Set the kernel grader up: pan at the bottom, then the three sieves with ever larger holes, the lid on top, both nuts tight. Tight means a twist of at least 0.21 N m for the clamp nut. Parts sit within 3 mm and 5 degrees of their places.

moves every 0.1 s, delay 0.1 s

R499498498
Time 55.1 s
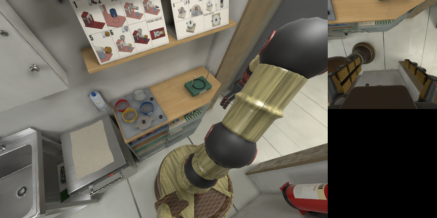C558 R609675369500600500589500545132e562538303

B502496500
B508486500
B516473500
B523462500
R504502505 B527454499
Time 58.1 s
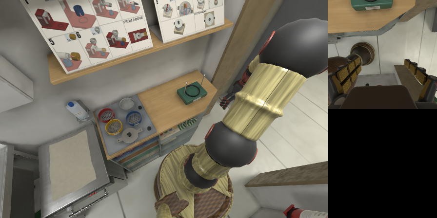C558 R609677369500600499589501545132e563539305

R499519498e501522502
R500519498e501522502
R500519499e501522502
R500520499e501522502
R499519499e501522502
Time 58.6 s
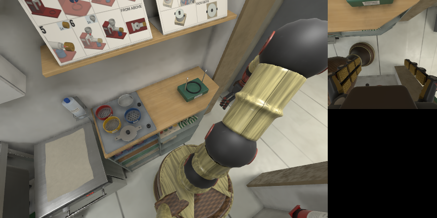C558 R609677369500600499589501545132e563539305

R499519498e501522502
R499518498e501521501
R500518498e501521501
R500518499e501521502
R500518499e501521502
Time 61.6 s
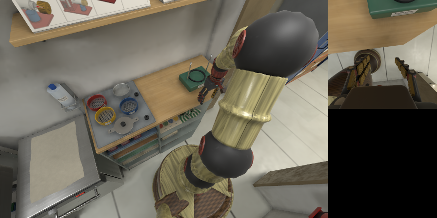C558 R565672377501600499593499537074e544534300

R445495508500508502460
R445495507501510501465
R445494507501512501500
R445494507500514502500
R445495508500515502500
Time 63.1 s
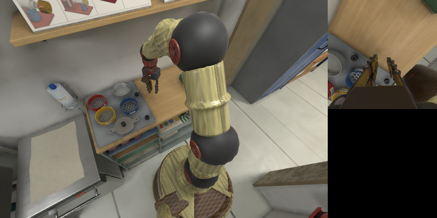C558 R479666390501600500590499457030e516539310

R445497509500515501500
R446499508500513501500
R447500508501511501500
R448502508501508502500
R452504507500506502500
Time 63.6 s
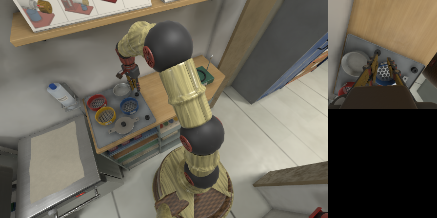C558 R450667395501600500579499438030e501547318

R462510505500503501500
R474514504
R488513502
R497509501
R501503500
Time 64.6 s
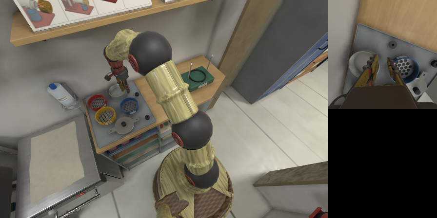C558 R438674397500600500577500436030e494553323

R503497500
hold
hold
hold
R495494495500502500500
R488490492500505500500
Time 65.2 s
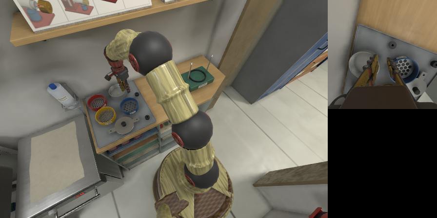C558 R438673397500600500577500436030e494553322

R482487489500512501500
R481489488500518501500
R485495490500517501500
R489502493500511501500
R495506496
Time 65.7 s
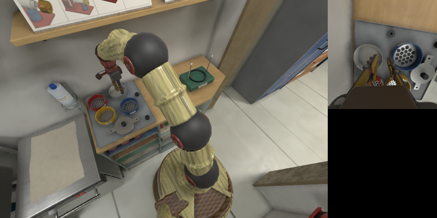C558 R429670392500600500559500420030e490553320

R499506498
R502503499500500500500
hold
hold
hold
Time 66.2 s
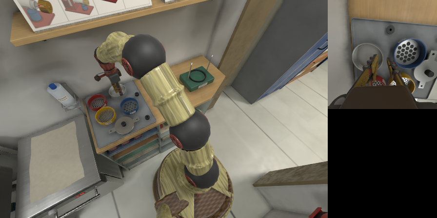C558 R428672392500600500558500418030e490554320

R500508499
R500518499499500500500
R501523499
R501520500
R501515499
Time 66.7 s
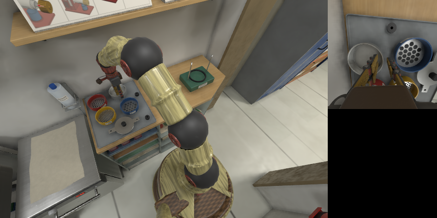C558 R428680392500600499558499418030e488557322

R502510499
R501504499
hold
hold
R502498500500500500471
hold
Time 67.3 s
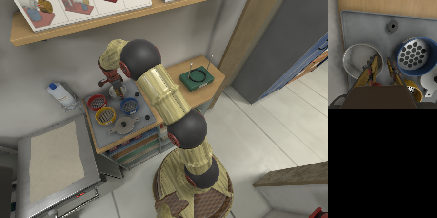C558 R428684391500600499558499418030e487559324

hold
hold
hold
hold
hold
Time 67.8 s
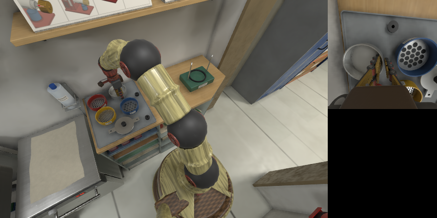C558 R428684391500600499558499418007e487559324

hold
hold
hold
hold
hold
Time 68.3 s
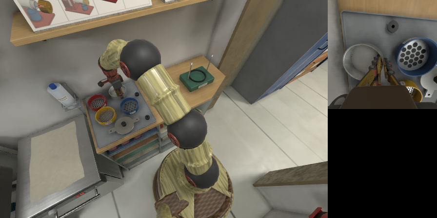C558 R428684391500600499558499418006e487559324

R504486500
R509475500
R524468501
R540469500
R551472501
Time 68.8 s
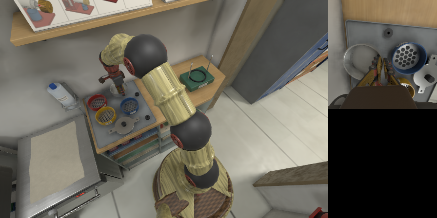C558 R437674392500600499558500418006e495551320

R555478500
R556484500
R556486499
R557487498
R558488497
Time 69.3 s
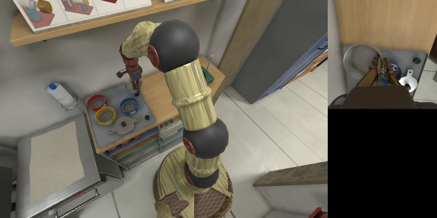C558 R465666391499600499558500418006e510542312

R558490497
R558491497
R558493497501500499500
R558494496
R559494496
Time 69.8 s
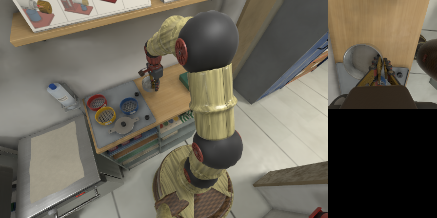C558 R495662389499600500558500418006e523536305

R559494497
R559495498
R558496499
R558496500
R558496500
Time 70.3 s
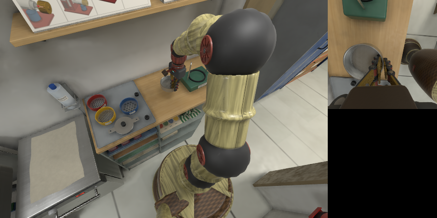C558 R525660388499600500557501418006e533534300

R558496502
R558497504
R558497507
R557498511
R555498516501500499500
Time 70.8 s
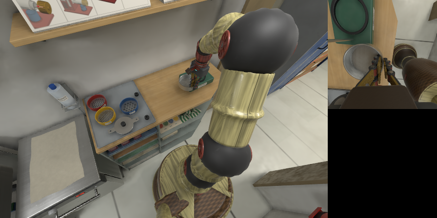C558 R555659391499600500557501418006e541535303

R552498522
R545498532
R536500540
R520503548
R506505551
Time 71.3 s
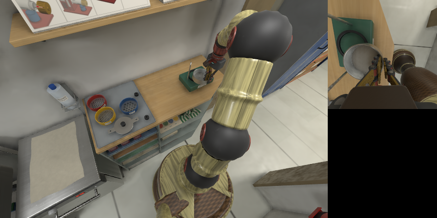C558 R575660409499600499557500418006e550543319

R495510543
R491514531
R492514517
R496510506
R499504501
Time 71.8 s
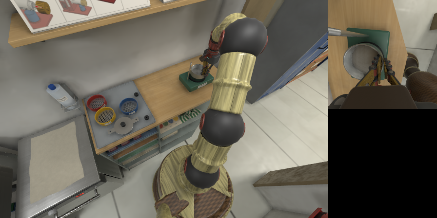C558 R573667422500600500558500418006e551550330

R500500499501500501500
hold
hold
hold
hold
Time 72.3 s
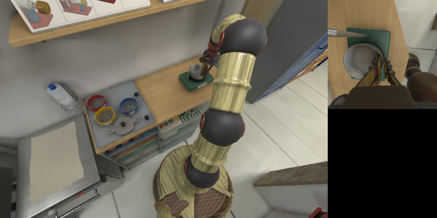C558 R573668423499600500558501418006e551551331

R498497498
hold
R498497498
hold
hold
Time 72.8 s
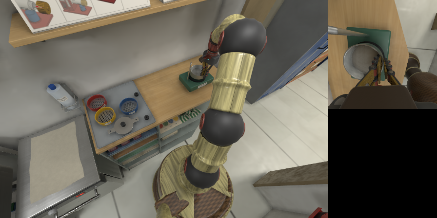C558 R573668423499600500558501418006e551551331

hold
R499502500502498501500
R499506500503496501500
R499508499502497501500
R499506499501499501500
R499505499
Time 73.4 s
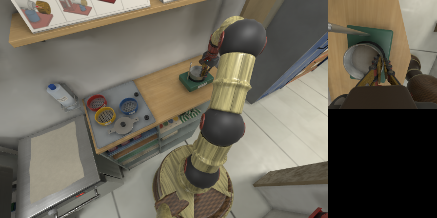C558 R572671423498600502561503421006e552551332

R499504499500500500500
R499502499498500498500
R500502499496500497500
R500502498495500496500
R500503497495501496500
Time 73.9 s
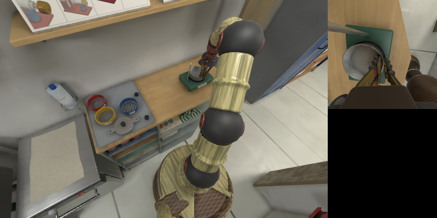C558 R573672424500600500561501421006e551553334

R499503497496503497500
R498503497497503498500
R498503496499504499500
R498503496498505499500
R497503496498506499500
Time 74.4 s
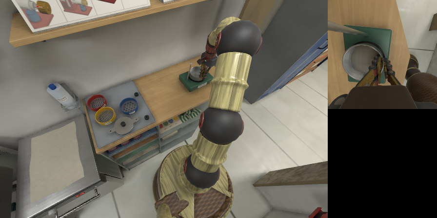C558 R572672423501600498557498418006e551553334

R497502497499505499500
hold
hold
R499502497499503499500
R499502497499501499500
R500502497499499499500
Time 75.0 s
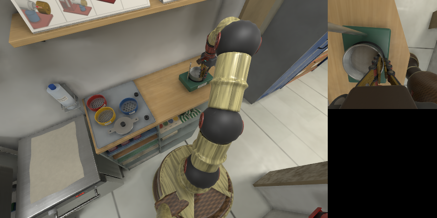C558 R572672423501600497556497417006e550553334

R501502498499498499500
R502502499499496499500
R502502499499495499500
R502502499499495499500
R502502499499494499500
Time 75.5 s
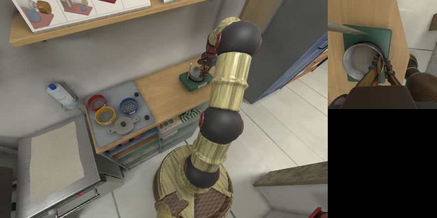C558 R573672423501600497559497420006e551553335

hold
hold
R501501499501498500500
R500500499502499500517
R500500499501499500500
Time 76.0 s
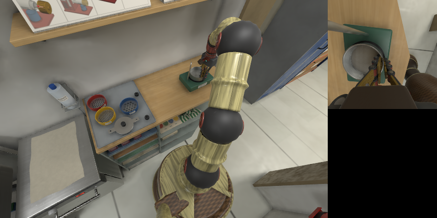C558 R573672423500600498560499420006e552553334

hold
hold
hold
hold
hold
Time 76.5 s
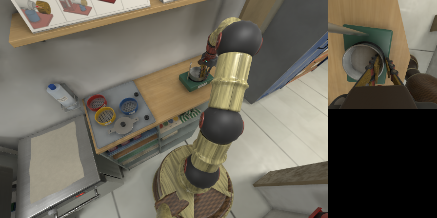C558 R573673423500600498560498420024e551553334

hold
hold
hold
hold
R500486499
R499473498500500500506
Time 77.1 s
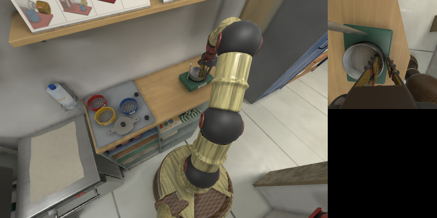C558 R573673423501600498560498420024e551552333

R495465494
R488468488
R476476479
R465484470
R458491464
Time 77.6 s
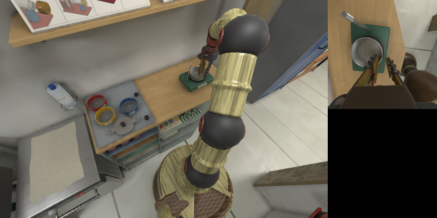C558 R565659417501600499560499420030e545544322

R455493464
R453497466500501501500
R453498468
R452499468
R451499469
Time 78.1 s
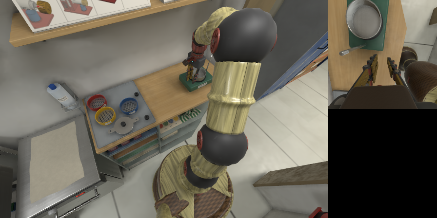C558 R542656400501600500560499420030e536536307

R450500471
R449500472
R449500472500501501500
R449500472
R449501473
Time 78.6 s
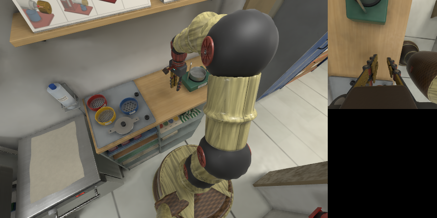C558 R515657386501600500559499419030e530533296

R449501475
R449501475
R449501475
R448502475500501502500
R448502476
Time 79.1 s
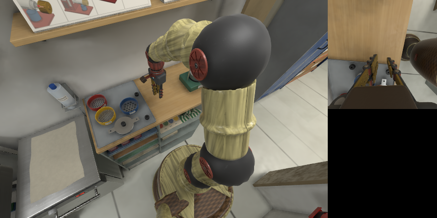C558 R491658374502600500559499419030e525533293

R449502476
R449502476
R449502476
R448503476
R448503477
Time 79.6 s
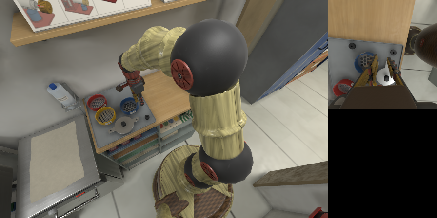C558 R461660361501600501558500419030e514534292

R449504477499501502500
R449505477
R449506477
R449507477
R452509478
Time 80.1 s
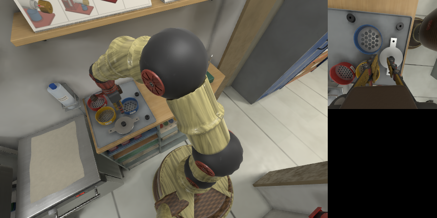C558 R433663349501600500558500418030e501538294

R461513482
R471516487
R483515493
R493511497
R499505499
